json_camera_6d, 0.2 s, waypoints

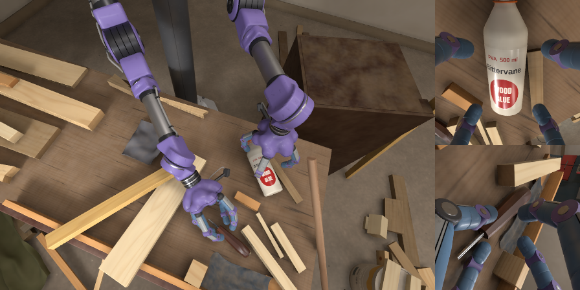R 18 268 662, 51 84 20, -32 40 -86, 45, tips 0 -31 179, 32 0 180, 0 33 180, -48 0 179. L 170 39 714, 0 48 87, 44 -78 44, 116, tips 0 68 179, 68 0 179, 0 -68 179, -67 0 179. Camera 1500, 3 -43 -90
{"right": {"position": [0.018, 0.268, 0.662], "rotation": [0.801, -0.376, -0.466, -0.316, 0.395, -0.862], "gripper": 0.045, "thumb": [0.000, -0.031, 0.179], "index": [0.032, 0.000, 0.180], "middle": [0.000, 0.033, 0.180], "ring": [-0.048, 0.000, 0.179]}, "left": {"position": [0.170, 0.039, 0.714], "rotation": [-0.898, -0.387, 0.211, 0.441, -0.785, 0.436], "gripper": 0.116, "thumb": [0.000, 0.068, 0.179], "index": [0.068, 0.000, 0.179], "middle": [0.000, -0.068, 0.179], "ring": [-0.067, 0.000, 0.179]}}

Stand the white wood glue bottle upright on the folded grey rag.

{"right": {"position": [0.017, 0.272, 0.663], "rotation": [0.801, -0.375, -0.466, -0.316, 0.395, -0.862], "gripper": 0.036, "thumb": [0.000, -0.029, 0.178], "index": [0.028, 0.000, 0.178], "middle": [0.000, 0.029, 0.178], "ring": [-0.042, 0.000, 0.178]}, "left": {"position": [0.170, 0.039, 0.714], "rotation": [-0.898, -0.387, 0.211, 0.441, -0.785, 0.436], "gripper": 0.116, "thumb": [0.000, 0.068, 0.178], "index": [0.068, 0.000, 0.179], "middle": [0.000, -0.068, 0.179], "ring": [-0.067, 0.000, 0.179]}}
